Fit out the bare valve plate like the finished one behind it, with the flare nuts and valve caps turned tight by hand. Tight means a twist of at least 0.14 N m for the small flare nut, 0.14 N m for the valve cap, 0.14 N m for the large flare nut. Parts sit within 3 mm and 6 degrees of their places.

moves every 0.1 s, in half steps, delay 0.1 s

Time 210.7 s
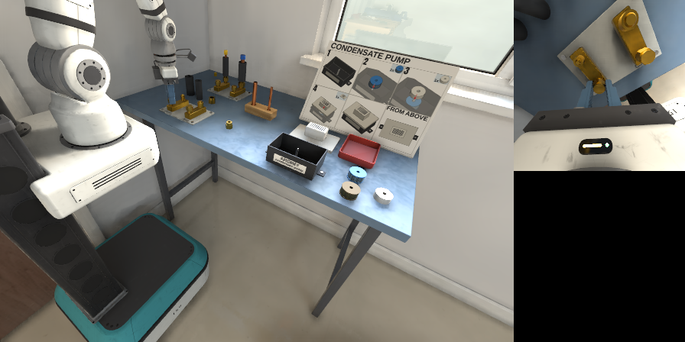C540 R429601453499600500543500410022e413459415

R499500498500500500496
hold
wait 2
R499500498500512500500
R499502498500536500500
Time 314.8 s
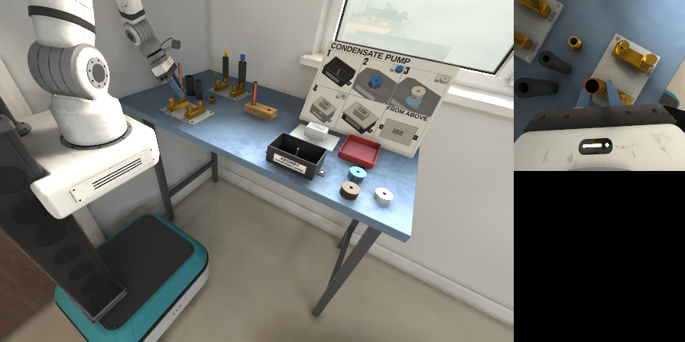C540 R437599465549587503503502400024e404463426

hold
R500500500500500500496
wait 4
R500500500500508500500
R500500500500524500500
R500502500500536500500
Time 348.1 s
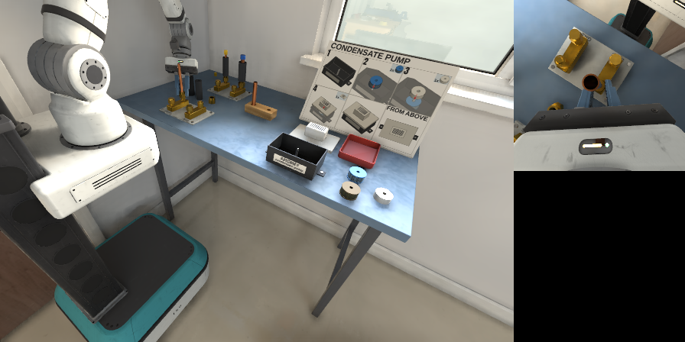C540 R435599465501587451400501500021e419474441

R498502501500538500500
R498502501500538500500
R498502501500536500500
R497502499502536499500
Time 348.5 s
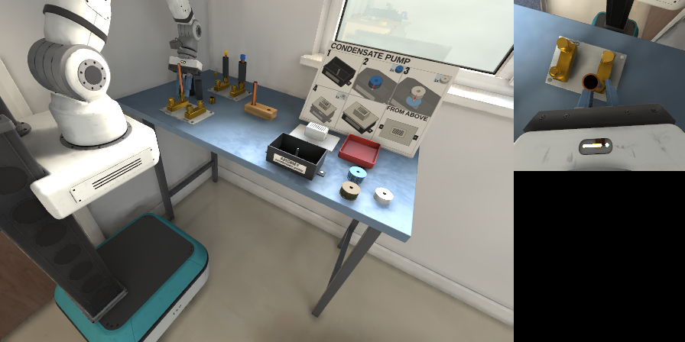C540 R435599465488587453404501526021e423474441

R498502501500538500500
R498502501500538500500
R498502501500536500500
R498502501500536500500
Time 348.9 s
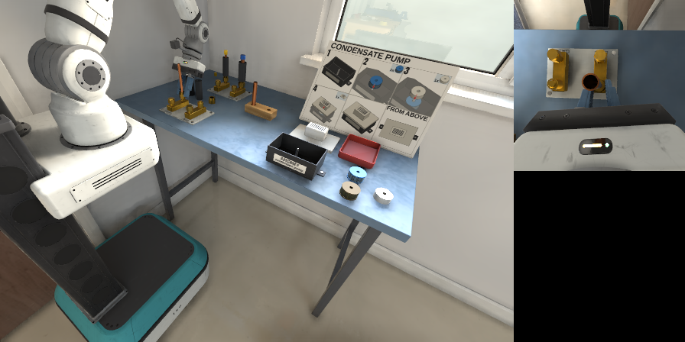C540 R435599466476587457414501550021e427474439

R498502501500536500500
R497502502500536500500
R497500502502538499500
R497502502502538499500
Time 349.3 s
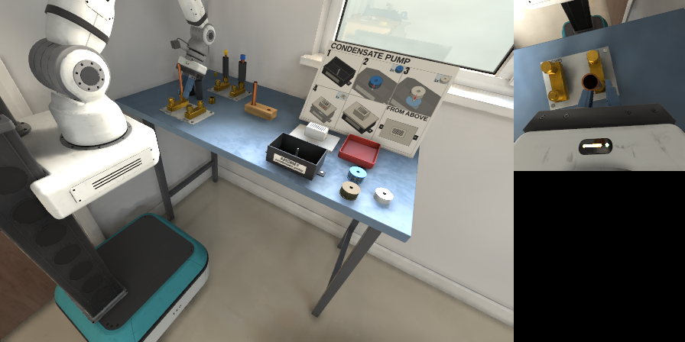C540 R436599466466587464429501570021e429474437

R497502502500538500500
R497502502501536502500
R497502502501536502500
R497502502500538500500
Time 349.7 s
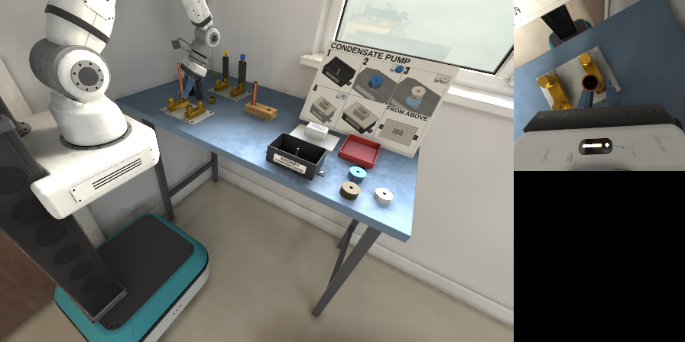C540 R436599466458587476453501588021e432473434

R497502502500538500500
R497502502500538500500
R497502502500536500500
R497502502500536500500
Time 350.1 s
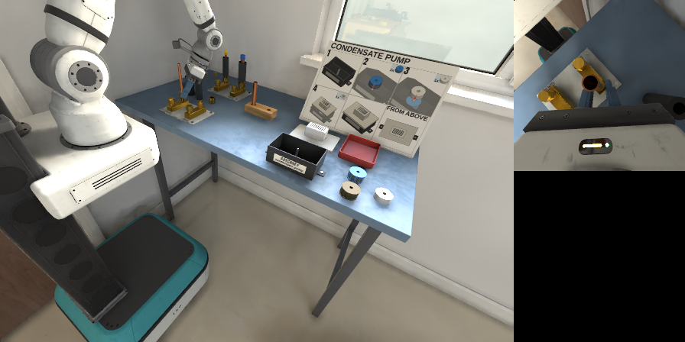C540 R436599466453587488477501597021e433471430

R497502502500536500500
R497502502500538500500
R497502502500538500500
R497504502501538502500
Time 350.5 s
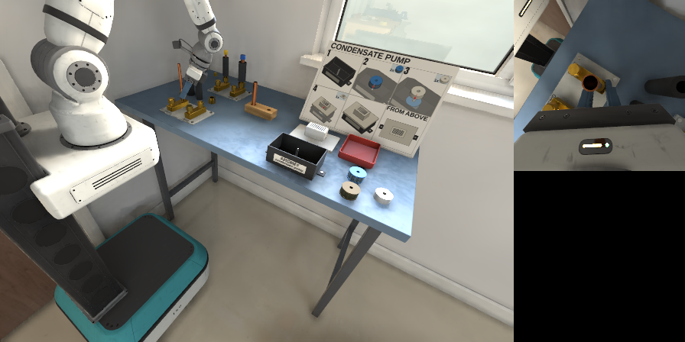C540 R436600466451587501503501600021e434469426

R497504504501536502500
R497502504500536500500
R497502504500536500500
R497502504500538500500
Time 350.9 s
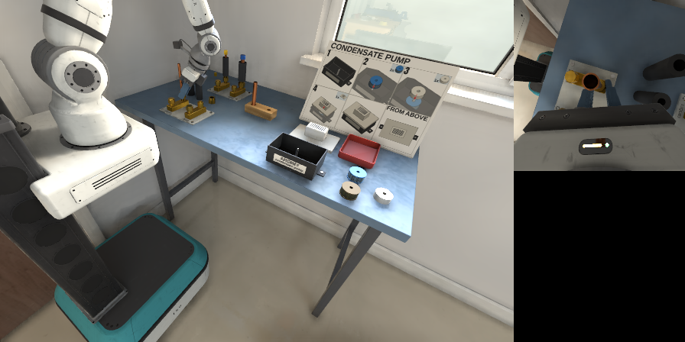C540 R436600466453587513529501596021e434467423

R497502504500538500500
R497502504500538500500
R497504504500536500500
R497502504500536500500
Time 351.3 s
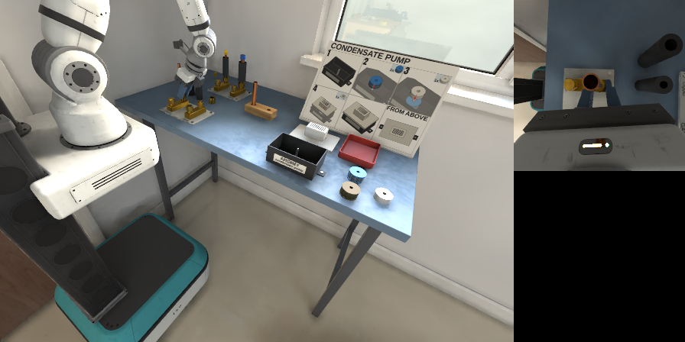C540 R436600466457587524550501586021e432465419

R497502504500538500500
R497504504500538500500
R497502504500536500500
R498502505500536500500
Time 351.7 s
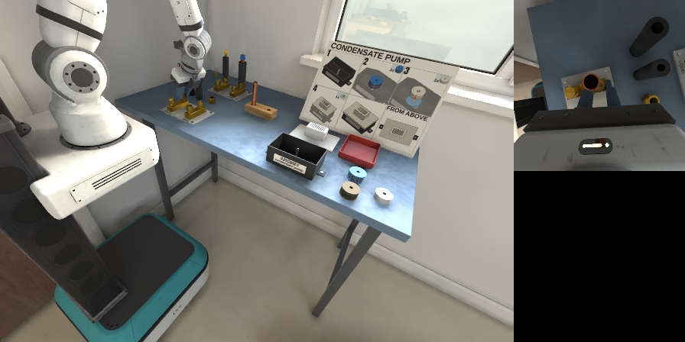C540 R437600466465587534571501570021e430464416

R498502505500536500500
R498504505500528500500
R497504504500514500500
hold
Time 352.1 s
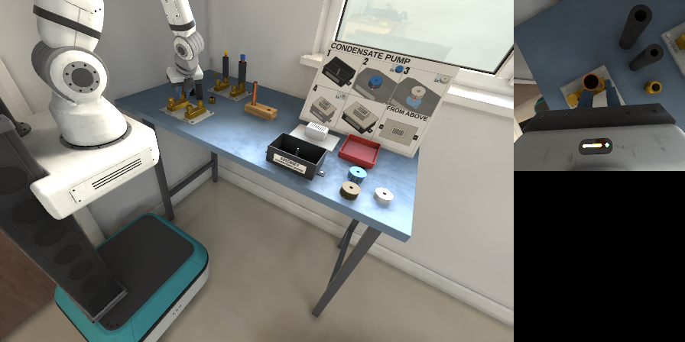C540 R437600466473587541585501553021e428462415

hold
R500500500
hold
hold
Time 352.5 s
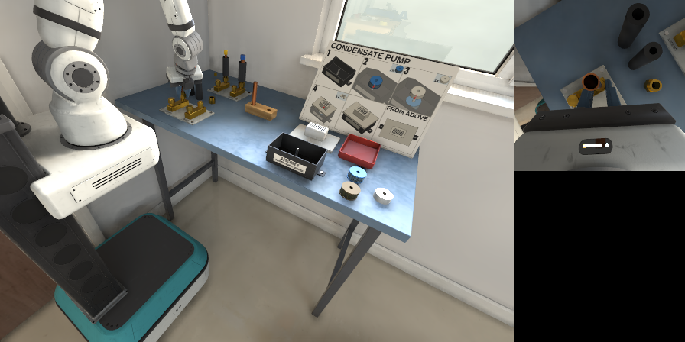C540 R437600466473587541585501553021e428462415

hold
R500500500500500500515
hold
hold
hold
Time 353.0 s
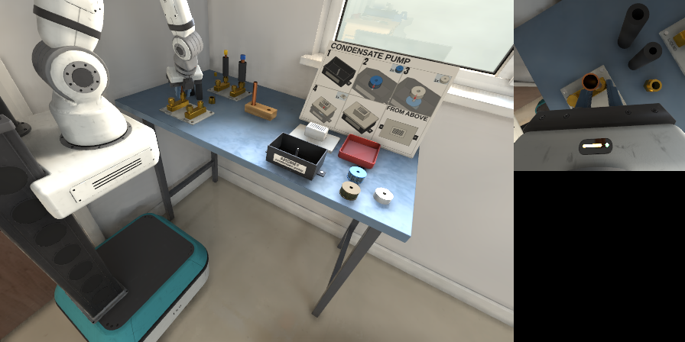C540 R437600466473587541585501553034e428462415

hold
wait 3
R500502500
hold
hold
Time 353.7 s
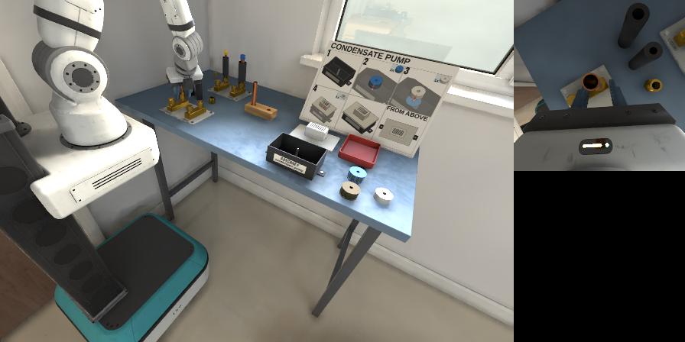C540 R437600466473587541585501553036e428462415

hold
R498500501500484500500
R497502504500468500500
R499502503500460500500
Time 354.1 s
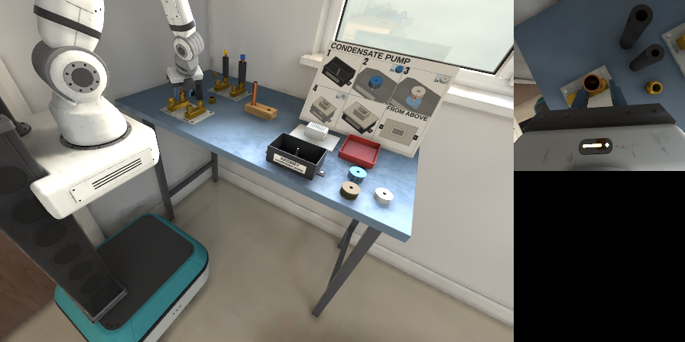C540 R436600466469587538579501562036e429463416

R500500500500460500500
R501498497500460500500
R499500498500460500500
R499500498500460500500
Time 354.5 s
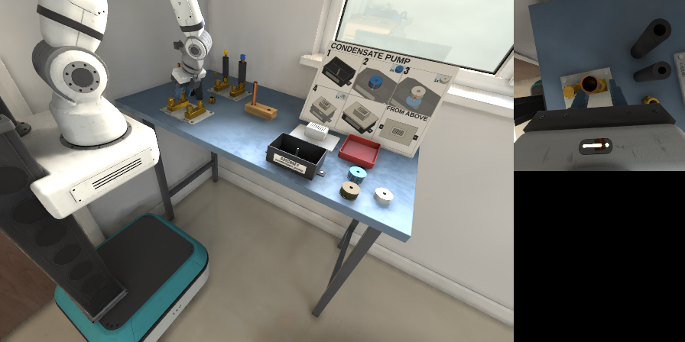C540 R436600466460587528558501581036e432465419

R497500499500462500500
R500498500500462500500
R499498498500460500500
R501498497500460500500
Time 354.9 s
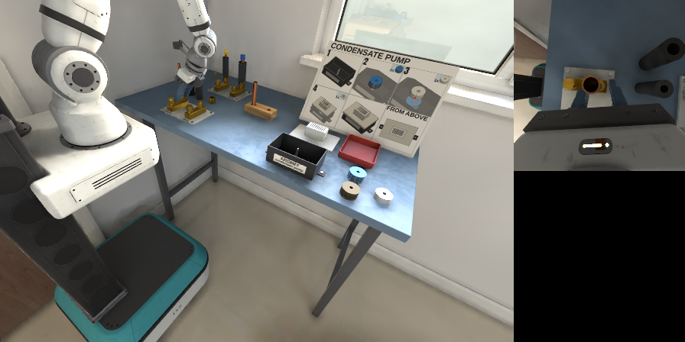C540 R436600466454587516533501594036e433467422

R500500500500460500500
R500500500500460500500
R500500500500460500500
R502500499500460500500
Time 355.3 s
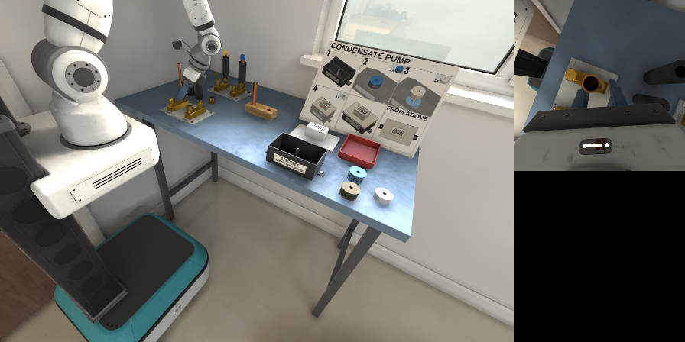C540 R436600466451587502505500600036e434469426

R499500498500460500500
R499500498499460498500
R500500500499462498500
R499500498500462500500
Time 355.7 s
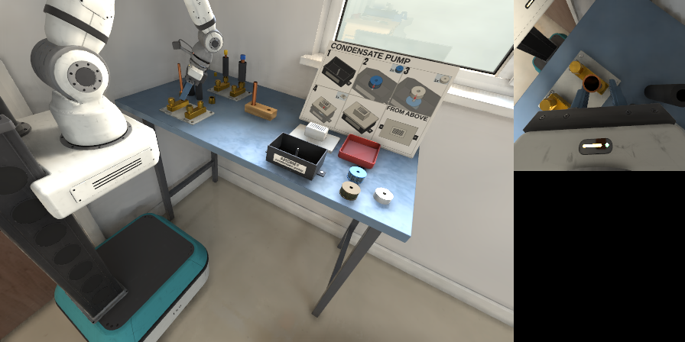C540 R436600466453588488477501597036e433471430

R497500499500460500500
R497500499500460500500
R500500500500460500500
R502500499500460500500
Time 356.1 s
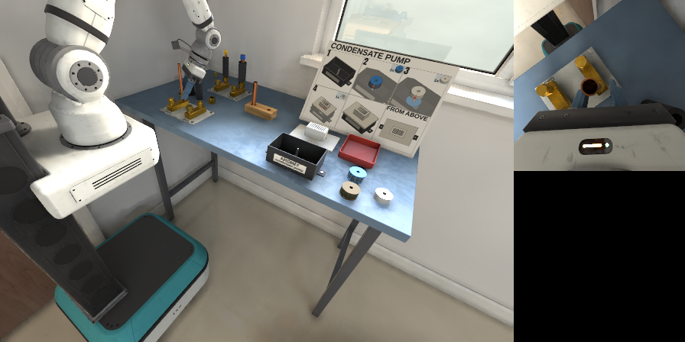C540 R435600466458587475450501587036e432473434

R500500500500460500500
R499500498500460500500
R502500499500462500500
R502498499499462498500
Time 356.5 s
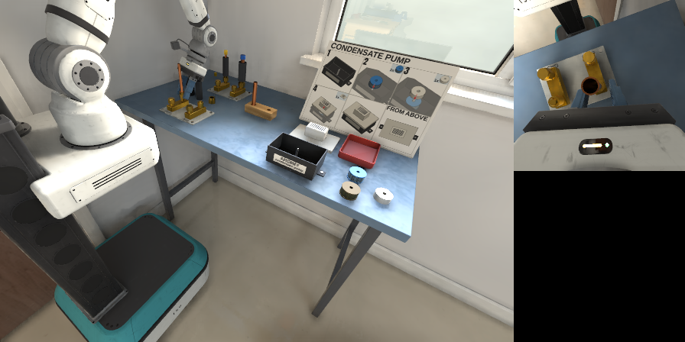C540 R435600466467588465428500569036e429474437

R499498498499460498500
R499500498500460500500
R500500500500460500500
R502500499500460500500
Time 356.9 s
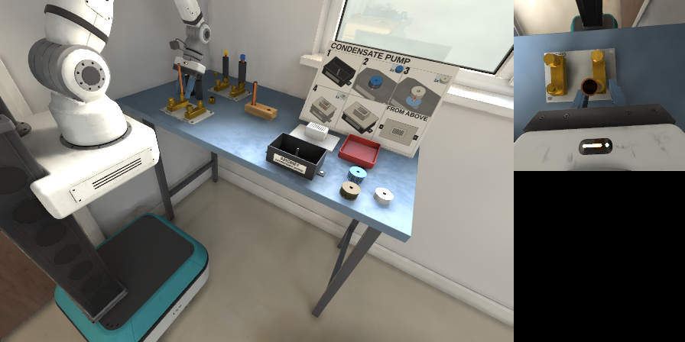C540 R435600465480588456410501543036e425474439

R500500500500460500500
R500500500500462500500
R501500502500462500500
R501500502499460498500
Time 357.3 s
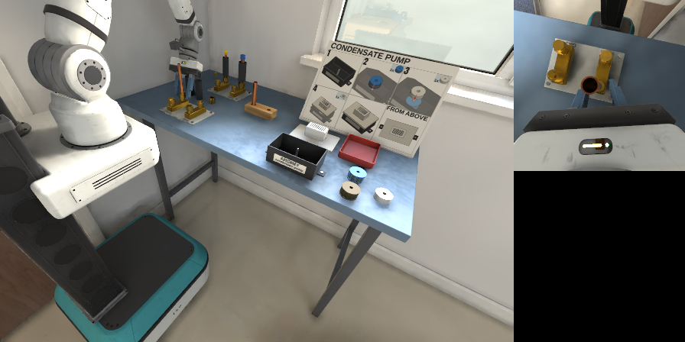C540 R435600465491588452402501520036e422474441

R502500499499460498500
R502500499500460500500
R499500498500460500500
R500500500500460500500
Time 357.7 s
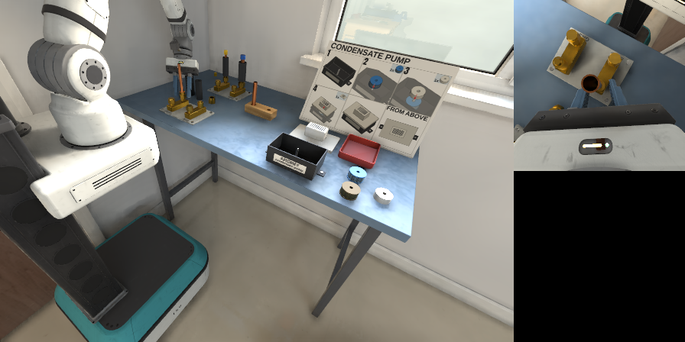C540 R436600465506587452400501491036e417473441

R501500502500462500500
R502500499500462500500
R500500500500460500500
R501498502500460500500
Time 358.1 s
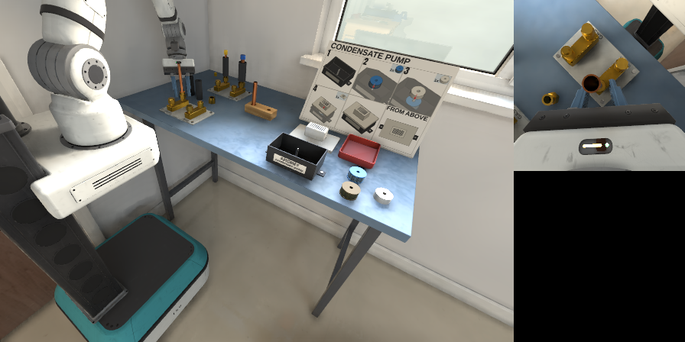C540 R436600465520587456408501460036e413472441

R501498502500462500500
R501500502500476500500
R500500500
hold
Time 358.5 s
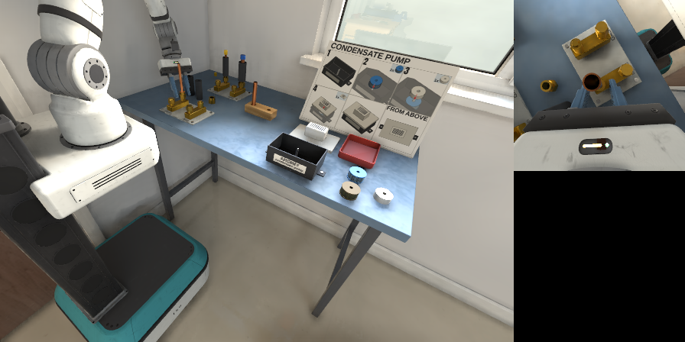C540 R436600465527587459415501447036e411471440

hold
R499498498
R499496498502500499496
hold
R500498500500500500496
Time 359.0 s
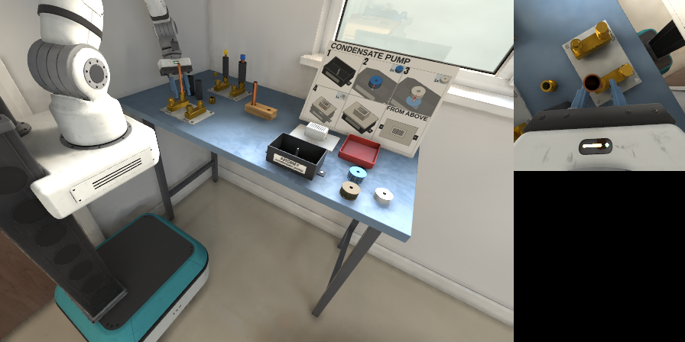C540 R436600465527588460415502447032e411470439

R500500500500500500496
hold
R500500500500500500496
R500500500500500500496
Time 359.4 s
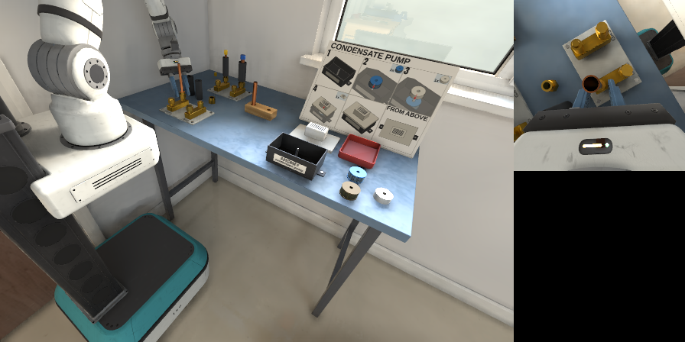C540 R436600465527588460415502447028e411471439

hold
R500498500500500500496
hold
R500498500500500500496
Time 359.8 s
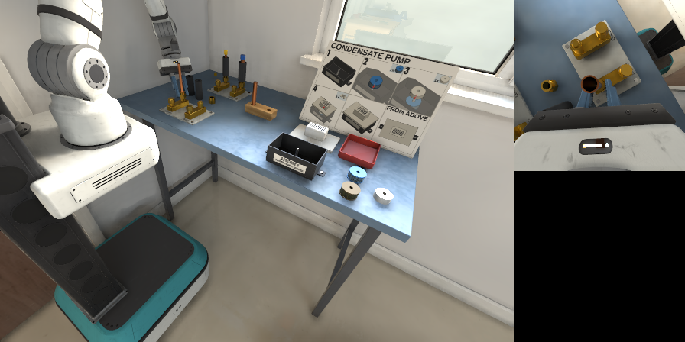C540 R436600465527588460415502447022e411471439

hold
R500498500500500500496
R500498500500500500505
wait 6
R500498500500508500500
R500498500500522500500
R500498500500532500500
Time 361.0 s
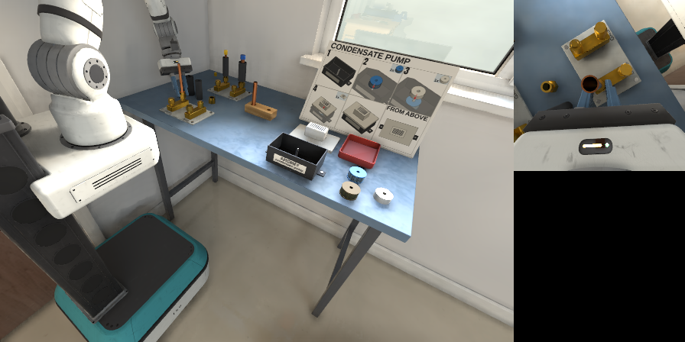C540 R436600465524588458412501453021e412471439

R500500500500536500500
R500500500500536500500
R500502500500536500500
R500502500500536500500
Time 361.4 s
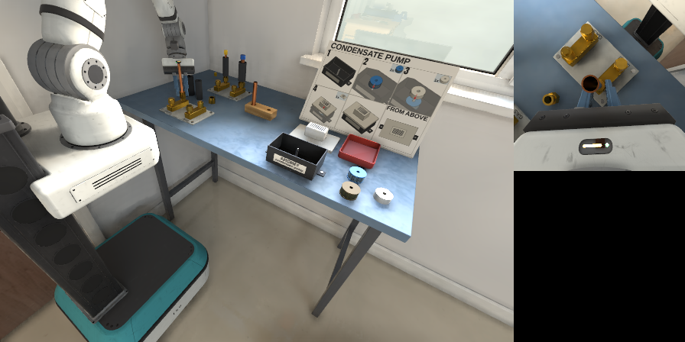C540 R436600465512588453403501477021e415472441

R500502500500538500500
R500502500500538500500
R500502500500536500500
R500502500500536500500
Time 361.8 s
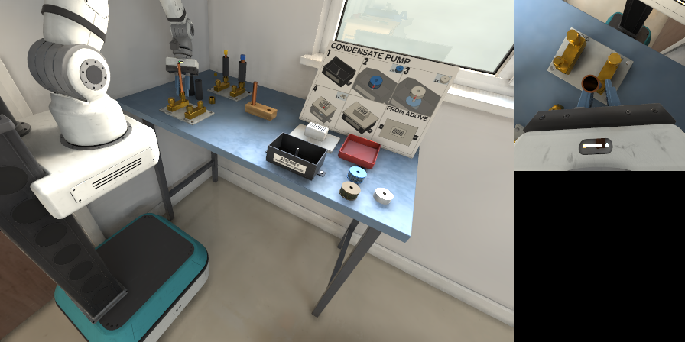C540 R435600465499587452400501504021e419474441

R500502500500536500500
R498502501500536500500
R498502501500536500500
R498502501500536500500
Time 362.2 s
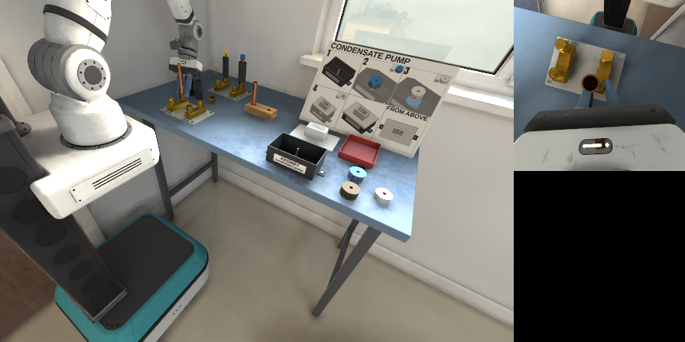C540 R435600465487587453404501529021e423474441

R498502501500538500500
R498502501500538500500
R498502501500536500500
R498502501500536500500
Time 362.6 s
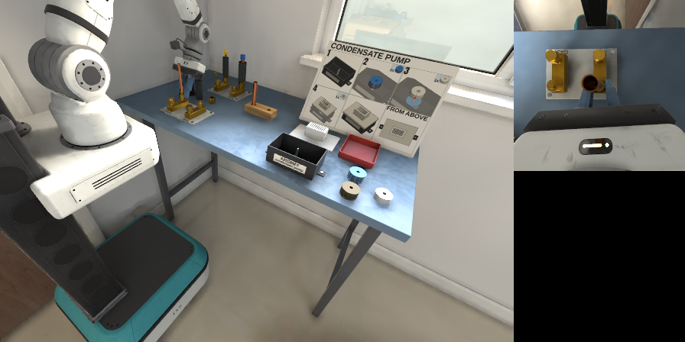C540 R435600466474587459417501555021e427474439

R498502501500538500500
R498502501500538500500
R498502501500536500500
R498502501500536500500
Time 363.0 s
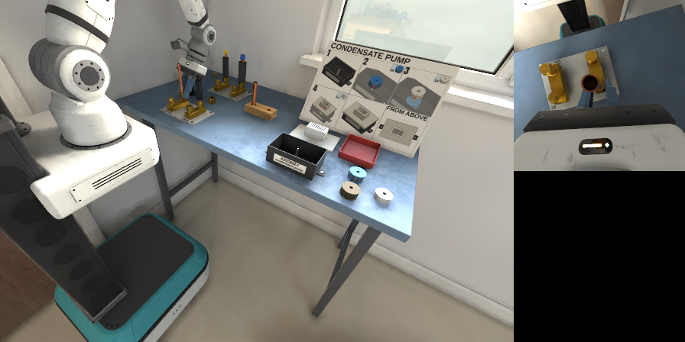C540 R436600466464587467434501575021e430474437

R498502501500536500500
R497502502500536500500
R497502502500538500500
R497502502500538500500
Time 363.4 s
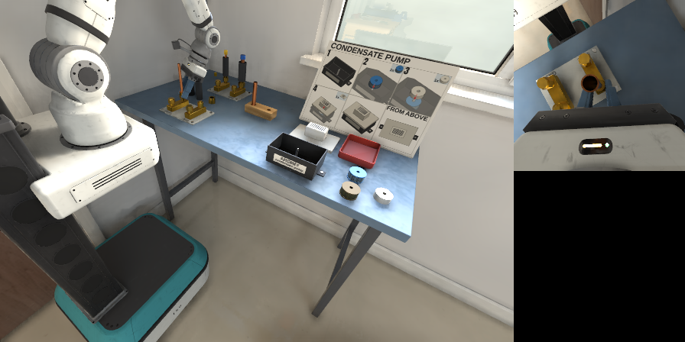C540 R436600466458587476453501588021e432473434

R498502501501538502500
R497502502501536502500
R497502504500536500500
R497502504500538500500
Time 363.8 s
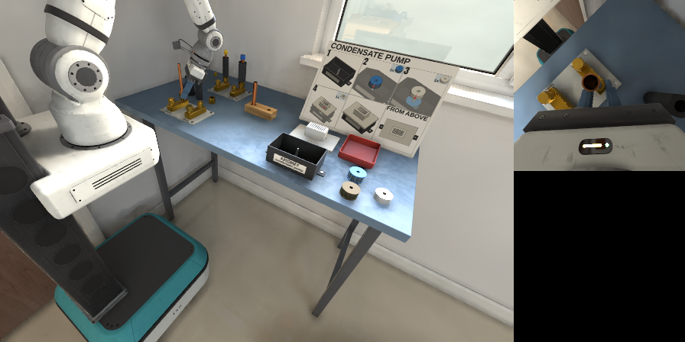C540 R436600466452587489480501598021e433471430

R497502504500538500500
R500500500500490500500
hold
hold
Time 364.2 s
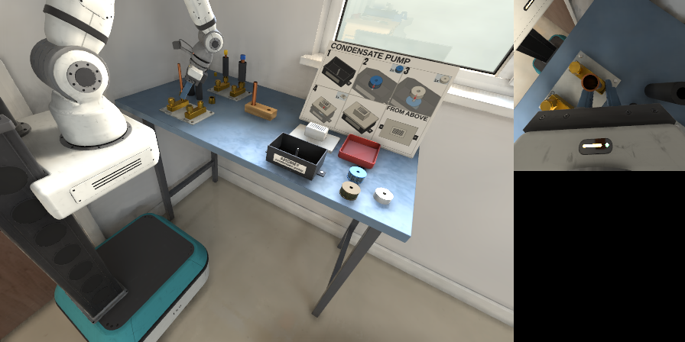C540 R436600466452587488479502598021e434471430

hold
hold
R498500501502504499500
R500498500502510499500
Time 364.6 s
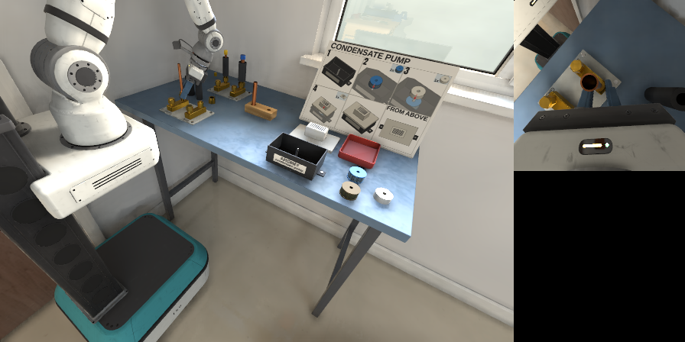C540 R436600466453587489480501598021e434471430

R500498500500514500500
R500498500501514502500
hold
hold
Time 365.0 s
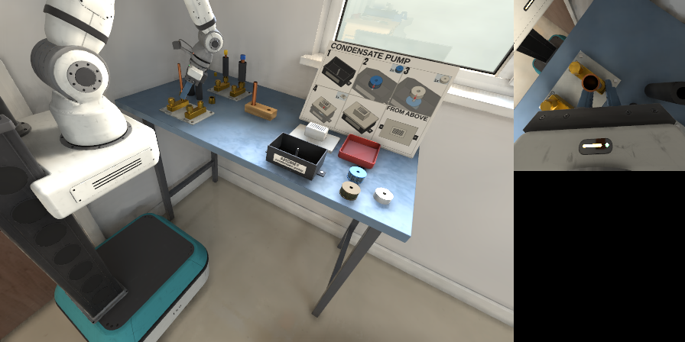C540 R436600466452587493487501599021e434471429

R500500500500504500500
R500500500500508500500
R500500500500510500500
R500500500500508500500
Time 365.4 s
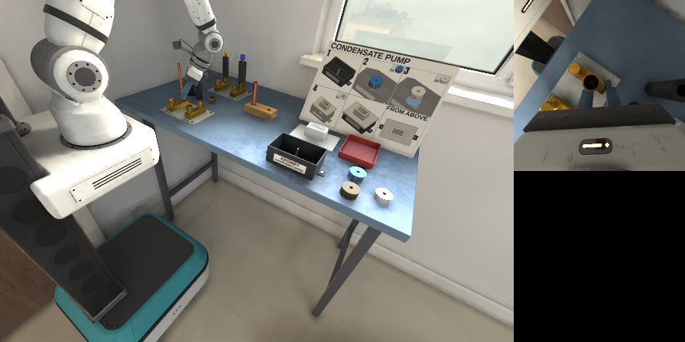C540 R436600466451587495491501600021e434470428

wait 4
R500502500
hold
hold
R500500500500500500500
hold
hold
hold
R500500500500500500515
hold
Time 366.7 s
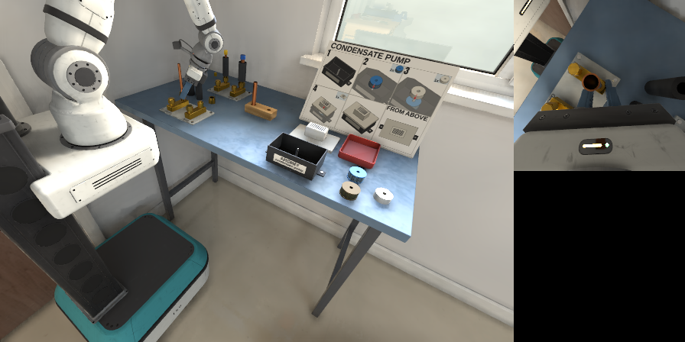C540 R436600466451587495492501600021e434470428

hold
hold
hold
hold
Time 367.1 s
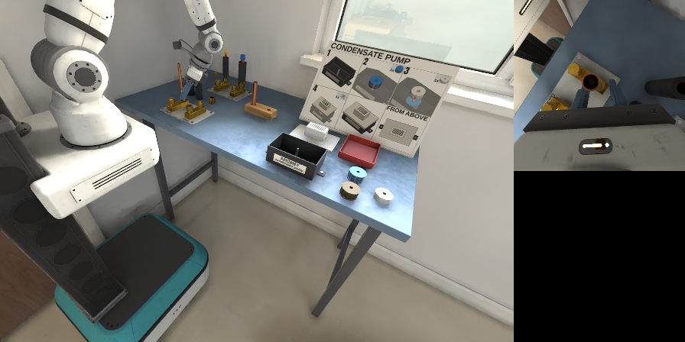C540 R436600466451587495492501600036e434470428

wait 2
R509484500500502500500
R519466501
R528448500
R533438502
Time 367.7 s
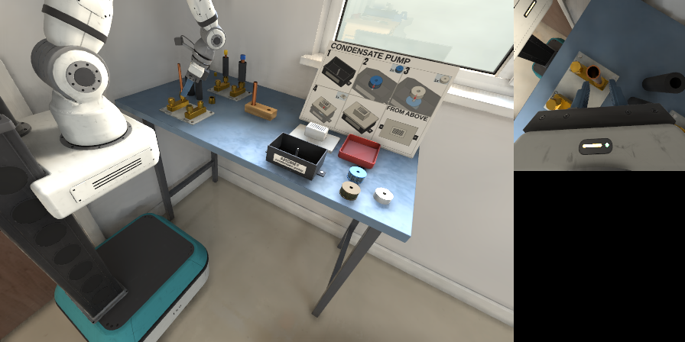C540 R440592466451587496493501600036e433468424

R540436503
R548440503499498498500
R552454503501488493500
R552466503504478486500
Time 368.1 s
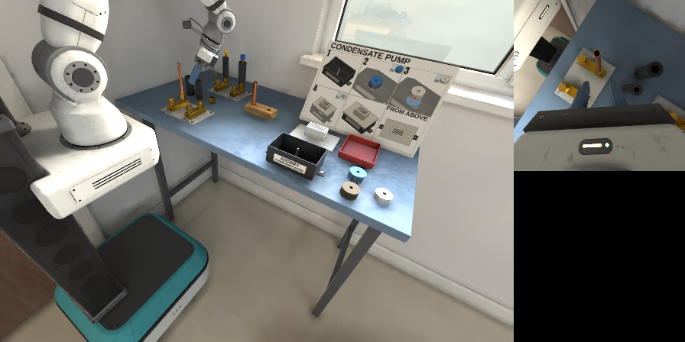C540 R449582467453588495490501599036e432465419

R554474502506472483500
R558478502506472483500
R561480502506472483500
R562482504506472483500
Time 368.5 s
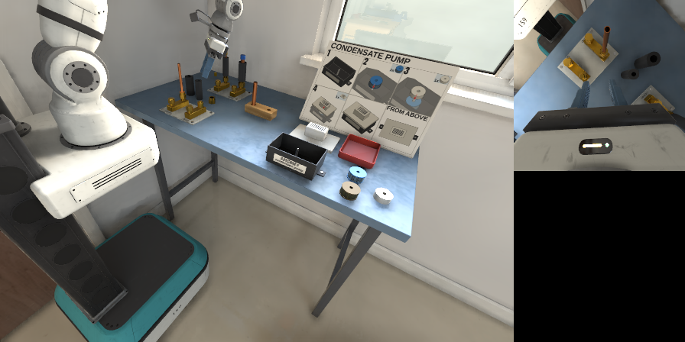C540 R460577467466593491470499596036e431465418

R563484506506470483500
R565484505506470483500
R565484502505472481500
R563482502505472481500
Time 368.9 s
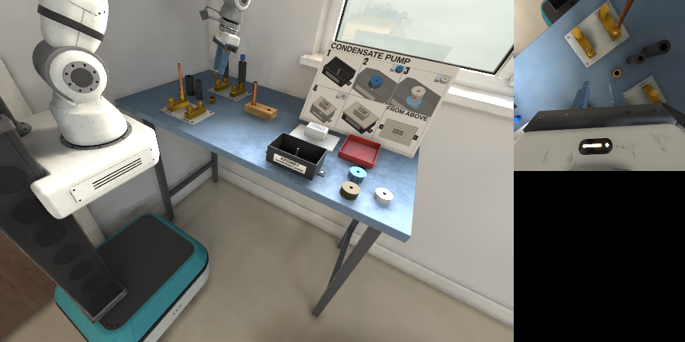C540 R475573468482598489449500586036e432465417

R565482502507470484500
R568486503509470488500
R573492500511470487500
R572498498511470487500
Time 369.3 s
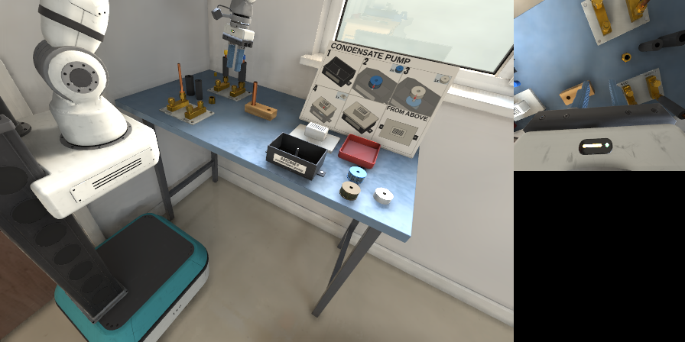C540 R488571468491599492434500575036e435466417

R572498494512470489500
R571500492510472490500
R557512491509478491500
R541526495506484494500
